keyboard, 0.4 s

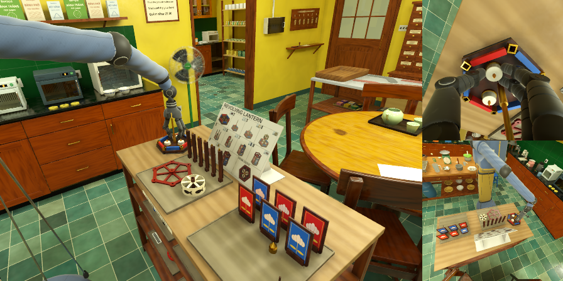R -249 635 1336, 0 100 -8, 92 -3 -40, 28, tips 0 -25 176, 15 26 178, -15 24 177. Base. Camera 679, -2 45 89, 100 5 0

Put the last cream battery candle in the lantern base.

> x2 thumb 0 -3 1 index 0 2 0 middle 0 2 0
